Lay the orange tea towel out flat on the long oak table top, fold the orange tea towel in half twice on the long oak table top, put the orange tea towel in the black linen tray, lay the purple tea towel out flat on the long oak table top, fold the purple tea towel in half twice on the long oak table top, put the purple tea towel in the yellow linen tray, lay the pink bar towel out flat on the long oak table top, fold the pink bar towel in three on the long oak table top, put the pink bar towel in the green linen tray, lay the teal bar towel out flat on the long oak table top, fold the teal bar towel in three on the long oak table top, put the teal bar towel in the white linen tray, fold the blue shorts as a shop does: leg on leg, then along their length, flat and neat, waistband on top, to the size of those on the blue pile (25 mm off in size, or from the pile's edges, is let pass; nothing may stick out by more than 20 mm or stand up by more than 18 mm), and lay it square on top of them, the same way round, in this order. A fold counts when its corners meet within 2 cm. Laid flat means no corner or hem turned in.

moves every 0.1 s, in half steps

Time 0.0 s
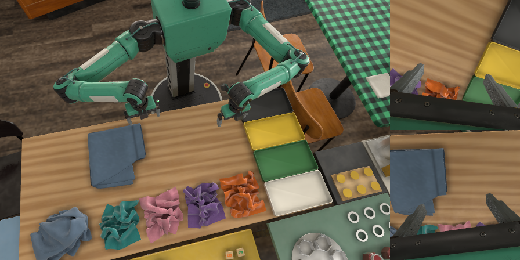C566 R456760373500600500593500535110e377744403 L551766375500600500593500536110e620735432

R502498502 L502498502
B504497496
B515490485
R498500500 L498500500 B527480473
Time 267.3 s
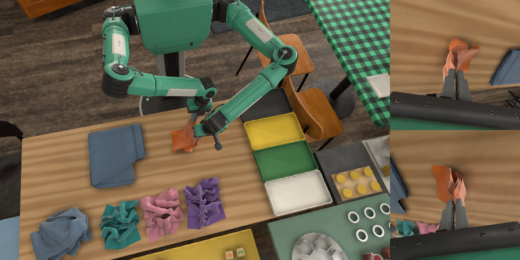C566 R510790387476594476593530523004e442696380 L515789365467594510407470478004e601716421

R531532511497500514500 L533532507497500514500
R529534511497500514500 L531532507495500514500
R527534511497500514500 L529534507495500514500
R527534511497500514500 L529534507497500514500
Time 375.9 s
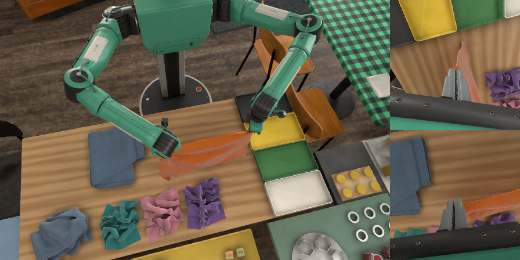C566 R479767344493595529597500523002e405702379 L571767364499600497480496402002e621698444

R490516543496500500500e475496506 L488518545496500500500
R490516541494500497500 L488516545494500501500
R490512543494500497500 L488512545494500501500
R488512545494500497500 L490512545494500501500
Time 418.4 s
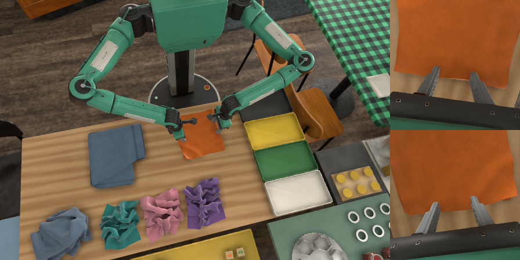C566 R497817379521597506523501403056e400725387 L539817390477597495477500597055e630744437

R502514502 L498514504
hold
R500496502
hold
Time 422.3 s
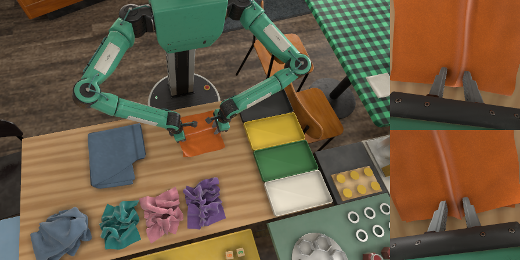C566 R497824379522597506523501403026e402729387 L539824389479598494477501597028e629747437

hold
R498502502500500500497 L500504504502498500497
hold
R500504500500500502497 L500504504502500500497
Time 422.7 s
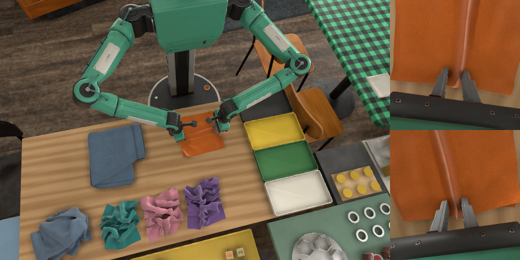C566 R497824379522597506523500403021e402729387 L539824389479598494476500597023e629748437

hold
R498502502500500500497 L500504504500500500497
hold
R498504502500500500497 L502504504500500500497
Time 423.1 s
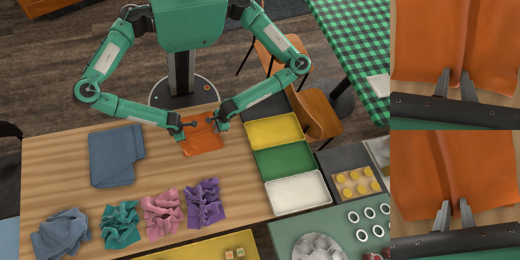C566 R497824379522597506523500403016e402729387 L539824390479597494476501597018e629748437

hold
R498502502500500500497 L502504502502500500497
hold
R500504502500500502497 L500504502500500500497
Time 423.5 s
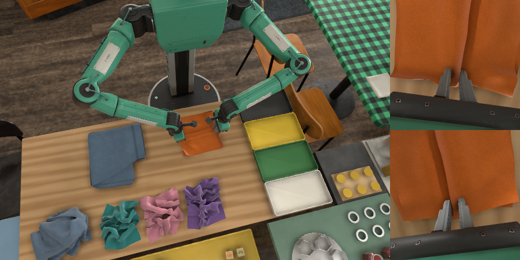C566 R497824379522597506523500403011e402729387 L539824390478597495477500597013e629748437

hold
R498502502500500500497 L502504502500500500497
hold
R498504502500500500497 L502504502500500500497
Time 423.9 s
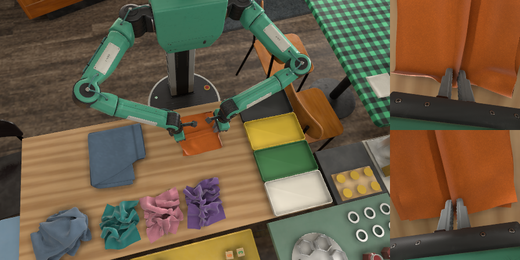C566 R497824379522597505523500403003e402729387 L538824390478597495477500597008e629748437

hold
hold
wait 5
R498504502500502502497 L502504502500500498497
hold
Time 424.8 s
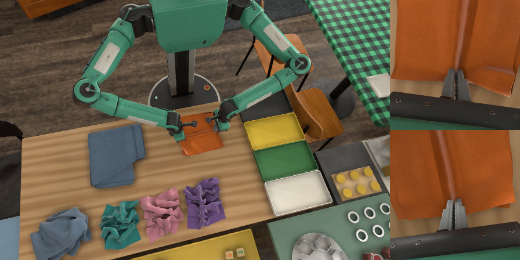C566 R497824379522597505523500403002e402729387 L538824390478598495477500597002e629748437

L502504500500500500497
R498504502500500500504
hold
L502504502500498500504
hold
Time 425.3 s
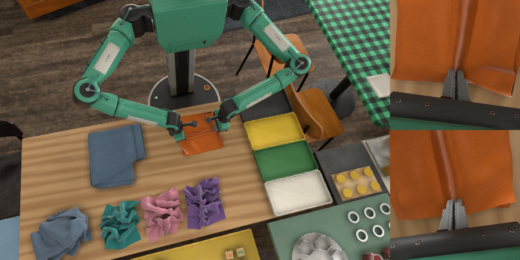C566 R497824379522597505523500403002e402729387 L538824390478597495477500597002e629748437

hold
hold
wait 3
R498486502 L502488502
R498468504 L502470502
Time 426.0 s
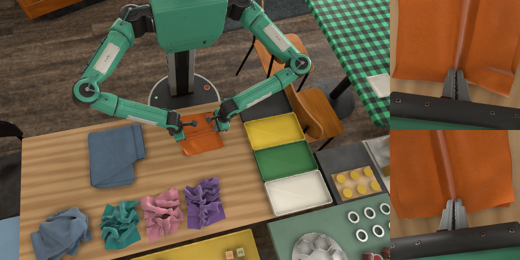C566 R497822379522597505523500403002e402728387 L538822390478597494476500597002e629747437

R498456502e494472501 L500456502
R498458504 L499458506
R498472504 L502472504
R500490502 L502490502
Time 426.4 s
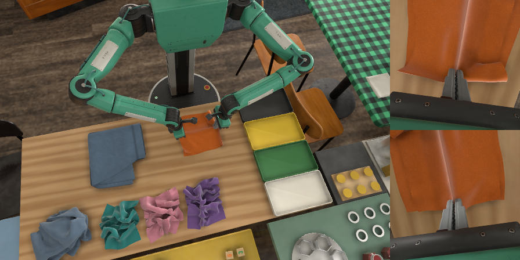C566 R497815379522597505523500403002e400724387 L538815390478597494476500597002e630744437

hold
hold
hold
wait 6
R503504506 L504504504
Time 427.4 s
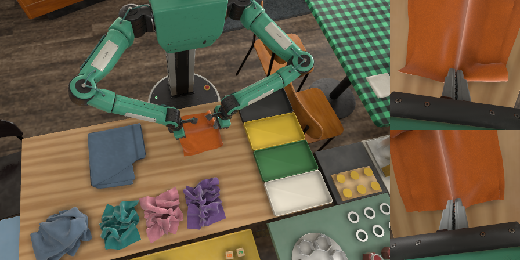C566 R497815379522597505523500403002e400724387 L538816390478597494476500597002e630744437

R507512511 L505510507
R511516513 L507514507
R511514513 L508514505
R507508509
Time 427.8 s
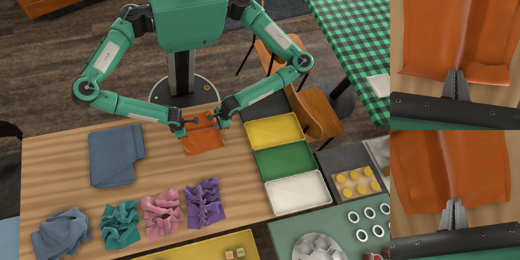C566 R499819381521598505522500403002e403726386 L540818391478597495476500597002e631745438

hold
L500498502
hold
hold
R500498502500500500531 L500498502500500500532
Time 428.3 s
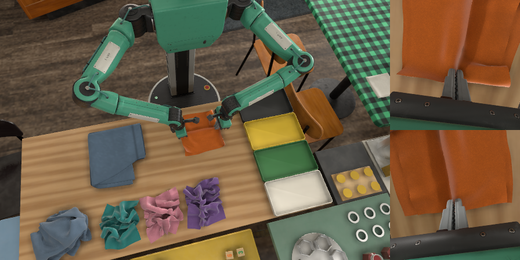C566 R499819382522598505523500403002e403726386 L540819391478597495476500597002e631745438

hold
hold
hold
hold
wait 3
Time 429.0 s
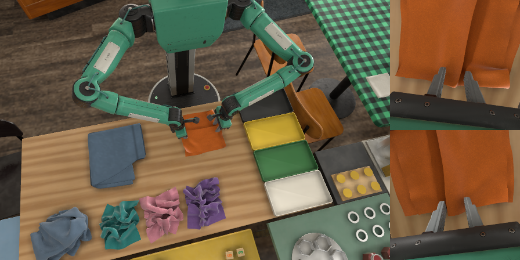C566 R499819382522597505522500403033e403726386 L540819391478597495476500597034e631745438

R500480502 L500480502
R502462502 L500460500
R502450502 L500450500e503470494
R498454504500498500500 L500456500500498498500
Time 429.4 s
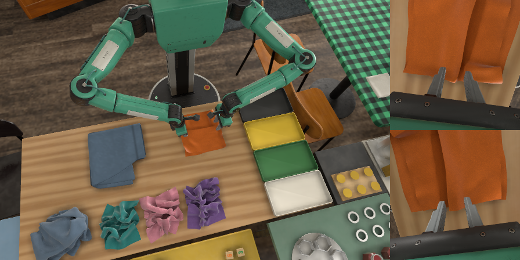C566 R499811382522597505523500403033e402723387 L540811390478597494476500597034e632741438

R491468511498484504500 L499468486502486496500
R484484521495472508500e506480499 L497482472505474494500
R480492524495466510500 L498490464507466493500
R478492524495466508500 L498492464507464491500
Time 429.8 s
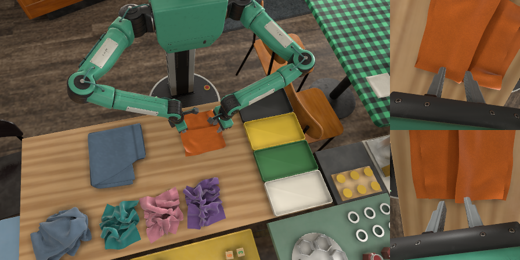C566 R496808386516599506542499409033e401718387 L540807384484599495457498590034e628738434

R475492526495466508500 L497492466507466491500
R476492524493464509500 L497490468505466490500
R478492524493464509500 L497490468505466492500
R480492524495466510500 L497490466505466492500
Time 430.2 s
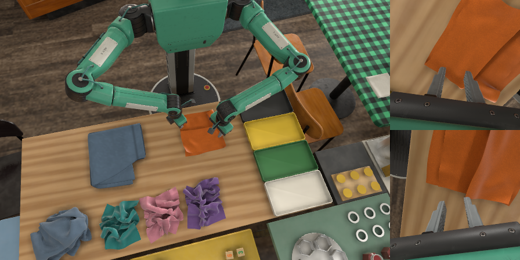C566 R490806390508600504564498423033e400716388 L539806377491600496435497576034e622736429

R480492524495466510500 L497490466505466490500
R478492524493466507500e504482500 L496490463505466490500
R478492524493466507500 L496492463505464492500
R480492524495466508500 L493492467505464492500
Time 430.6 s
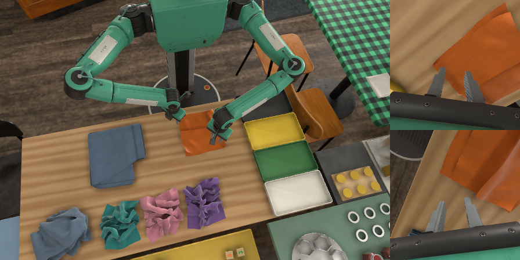C566 R486805395502600501582499442033e400712388 L538804368498600499418499557034e614735423

R488496519497464506500 L479496470503466494500
R497498510498466502500 L461498470500466498500
R499502508500466500500 L451500469500466500500
R499502506500466500500 L451502469500466500500
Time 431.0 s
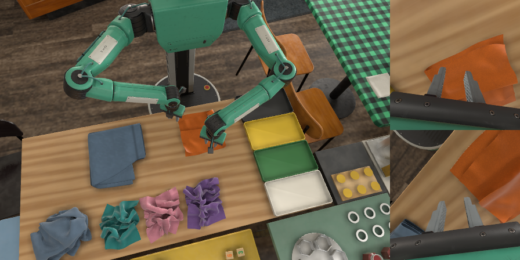C566 R485805397500600500594500465033e400712388 L530804361500600501406500534034e604735418

R499500506500466500500 L453502471498466500500
R499500508500464500500e506494499 L453502471498464500500
R499500508500464500500 L451502469498464500500
R499500508500466500500 L449504469500466500500
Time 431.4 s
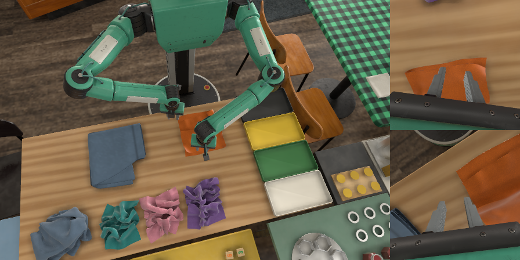C566 R484806398500600500600500491033e401711388 L519805354500600501400500508034e592737413

R499500508500466500500 L449502471500466500500
R499500508500466500500 L451500471498466500500
R501500508500466500500 L452500473498466500500
R501500508500468500500 L456500476498468500500
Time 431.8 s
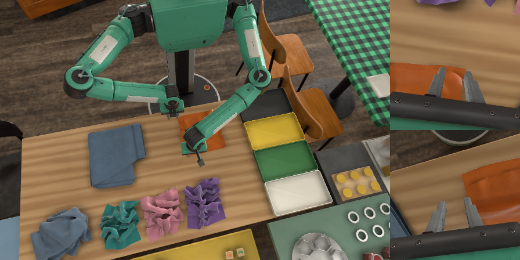C566 R484806399500600500599500517033e401711388 L508806348501600501402501482034e578738410

R501500506500480500500 L473500485498480500500
hold
hold
hold
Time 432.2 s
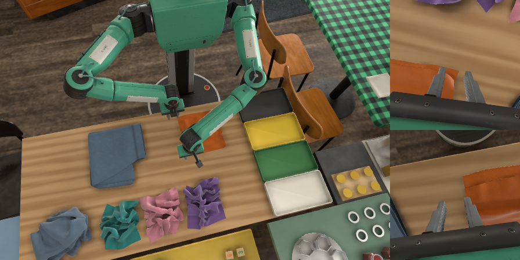C566 R484806400500600500597500522033e401711388 L506806346501600500403501477034e573738410

hold
L500498502
R500498504
hold
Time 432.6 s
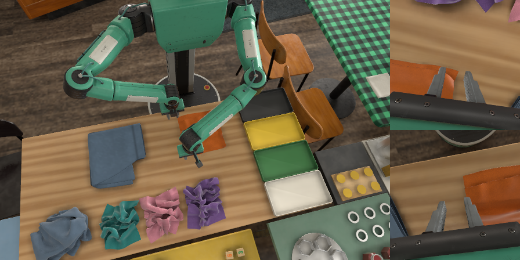C566 R484806400500600501597500522033e401711388 L505806346501600500403501477034e573738410

R502498504
hold
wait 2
R517524516498498500493e529510487 L498524516500500502493
R531552529 L493548531
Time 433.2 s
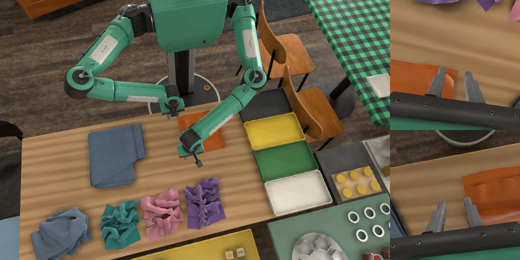C566 R485808401500600500597500523032e403711387 L505808347500600500403500477027e573740410

R537562536 L492562535500500502493
R533554533500498500493 L491554531
R520532522 L492534521500500500493
R507510511498500500493
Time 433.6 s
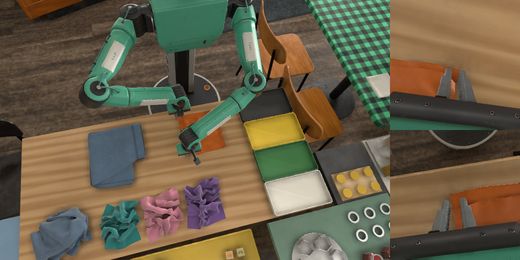C566 R491819407500600500597500524019e414720383 L503820353500600500403500477013e574746411

L500498504500500500495
R500498502500500500495
L502498502500500500497
R502498502500500500497
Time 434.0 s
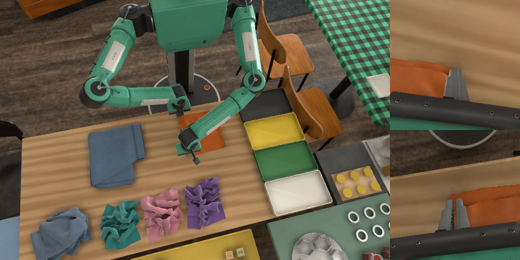C566 R491820407500600500597500524005e414720383 L503820353500600500403500477000e574746411

R502500502 L502500502
R500508502 L500508502
R498518502500502500500 L500518502
R498522502 L498522500
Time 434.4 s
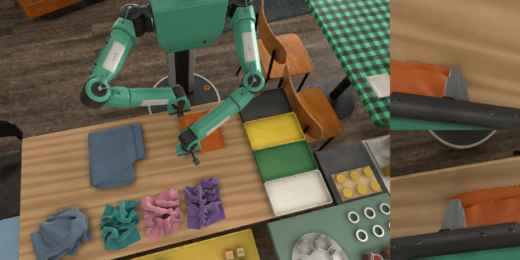C566 R491822407500600500597500523000e414722383 L503822353500600500403500477000e573747411

R500520502 L500520500498500500500
L500512502
R502502502
L502502502
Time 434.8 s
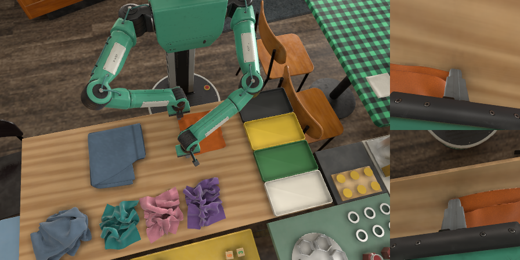C566 R491824407500600500597500523000e414724382 L503824353500600500403500477000e572748412

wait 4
R502500500
hold
hold
R497500506 L500502498
R495500510 L499502494
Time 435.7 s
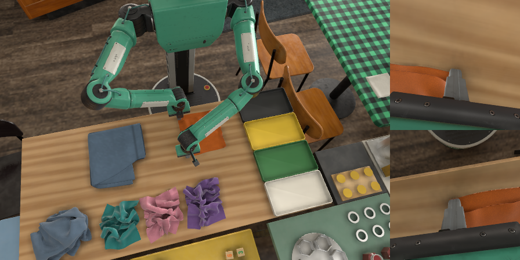C566 R491824407500600500597500523000e414724382 L503824353500600500403500477000e572748412

R493500511 L497502494
R493500511 L497502494
R491500511 L497502494
R493500511 L496502496
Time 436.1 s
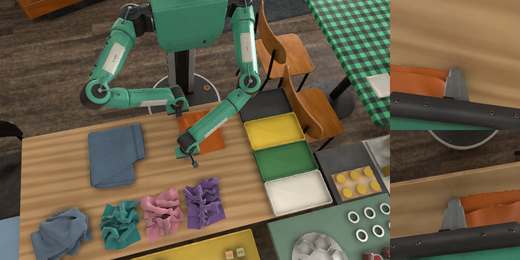C566 R489824409500600499597500523000e413724383 L502824351500600500403500477000e569748411

R495502508 L498502498
hold
hold
hold
hold
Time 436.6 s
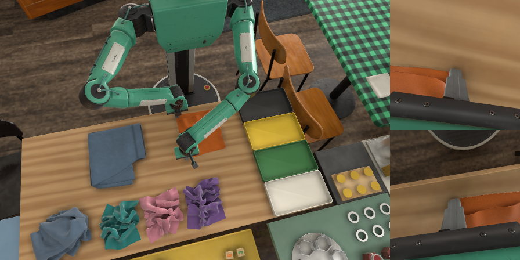C566 R488825410500600499597500523000e412724383 L501824350500600500403500477000e569748411

R500490502 L502486500
R500480502 L502470500
R502474502e502476500 L502460502
R504476500e504480500 L503460506
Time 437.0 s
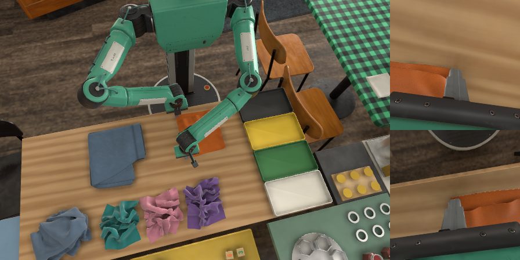C566 R488821410500600500597500523000e412721383 L501819350500600500403500477000e570746411

R512484481 L506472525
R518494462 L510486543
R523498454 L511492549
R520498456 L509494547
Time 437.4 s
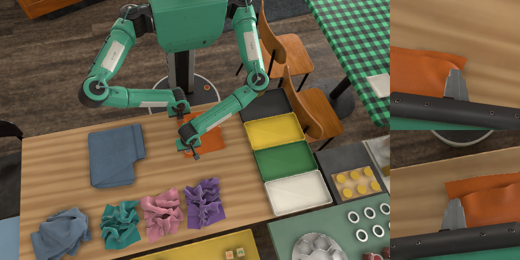C566 R492820402500600500597500523000e413719383 L503816358500600499403500477000e577744411

R513498473 L505496533
R505498492
hold
hold
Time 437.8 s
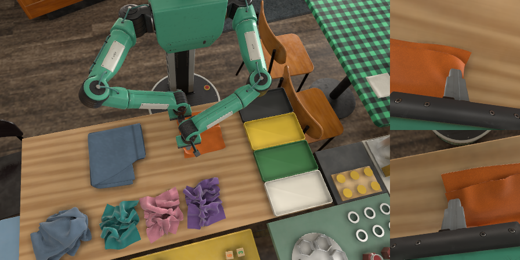C566 R493820399500600500597500523000e414719383 L503816361500600499403500477000e580744412

R493502505 L493510491
R485506509 L485520484
R487506509 L487516489
hold
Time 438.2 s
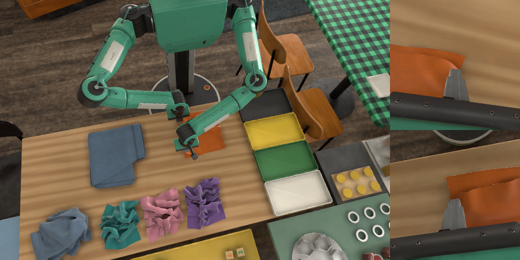C566 R490821400500600500597500523000e412720383 L501819358500600500403500477000e576746411

hold
hold
hold
R500504502 L500510500
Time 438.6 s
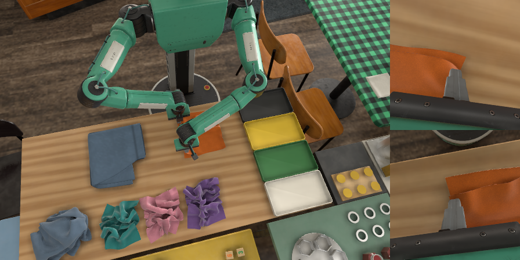C566 R491821400500600500597500523000e412720383 L501819358500600500403500477000e576746411

R502510502 L500522498
R504514500 L502526500
R504514500 L500524500500500500500
R502508502 L500514502
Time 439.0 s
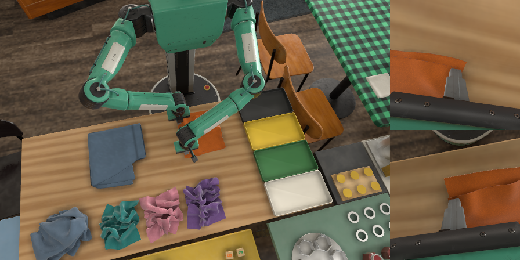C566 R491824400500600500597500523000e413722383 L501824358500600500403500477000e574749412

R502502504
hold
hold
hold
R501498510 L502504500
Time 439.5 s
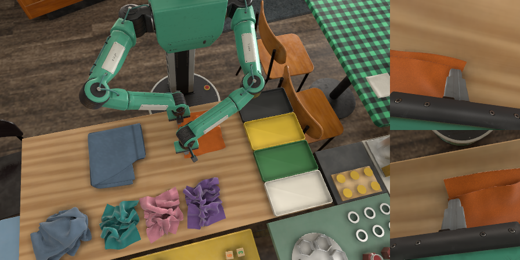C566 R491824400500600500597500523000e413722383 L501824358500600500403500477000e574749412

R500500518e508500497 L504504496
R500500524e510498499 L507504495
R499500526 L509504495
R499498526 L510504497
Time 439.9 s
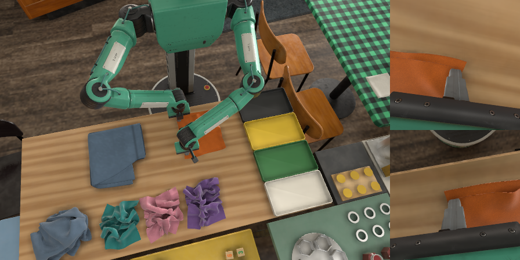C566 R491824405500600499597500523000e414722383 L502824356500600500403500477000e574749412

R502498524 L511504493
R502498524 L511504495
R502498522 L509504495
R500498516 L506504497
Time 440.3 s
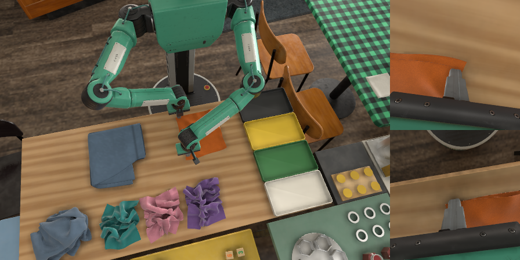C566 R491824410500600500597500523000e415723382 L503824355500600500403500477000e574749412

hold
hold
hold
R502476502500500502540 L504482502500500500540
R500454498500502502540 L510458503500502500540
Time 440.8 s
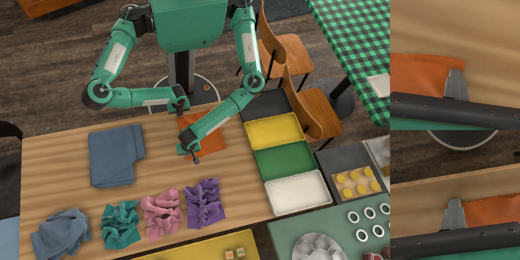C566 R491822410500600500597500523004e415722382 L503823355500600500403500477001e575748412

R492446481500510500540 L527444507500510500540
R479452466500518500531 L549444511500518500533
R476454455500522500500 L560446508500522500500
R477452449500524500500 L564446506500524500500
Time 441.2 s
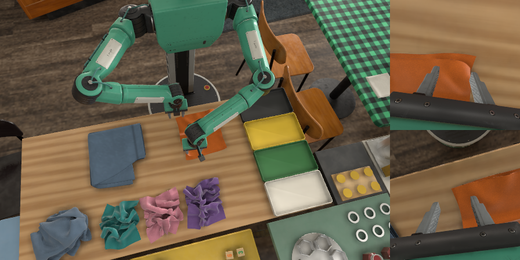C566 R487812403500600500599500512056e407715385 L512812356500600500401500488056e585742412

R477452449500524500500e458466520 L562448508500524500500
R478456454500522500500 L557452510500522500500
R487472473500514500500 L535470508
hold
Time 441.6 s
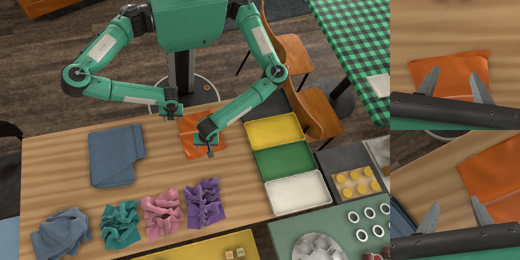C566 R483803394500600500600500497056e398709389 L523803357500600499400500502056e596736414

R500498500
hold
R502498502500502500496 L504498504500504500496
R504500496502514498500 L518498518498516504500
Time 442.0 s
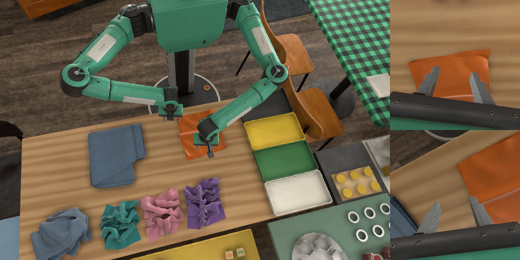C566 R483803393500600500600500496052e398709390 L523803357500600500400500503056e596736414

R507502491502530496500 L533498531497530506500
R509504491503536494500 L538498538497536506500
R509504491505536494500 L538498538495536508500
R507504489505538494500 L538498538495536508500
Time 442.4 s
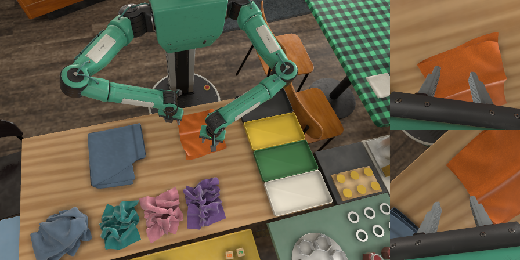C566 R484804391504600502596497473052e397712390 L530803364495600498404496527052e608736420

R505502486503538494500 L539498536495538506500
R507502489503538492500e492506503 L538498538497538506500
R507502489505536492500 L538498538497538506500
R507502489505536494500 L538498538495536508500
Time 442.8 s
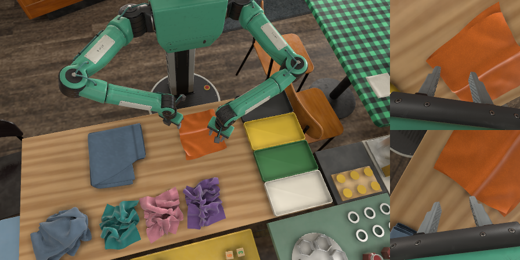C566 R485805388510599504584493447052e395713391 L538803371490599497416493553052e619736427

R507504489505536494500 L536498538495536508500
R509504491505536494500 L525502537495534506500
R511504491507534495500 L513508533494534503500
R513504489507532495500 L507512533494532503500
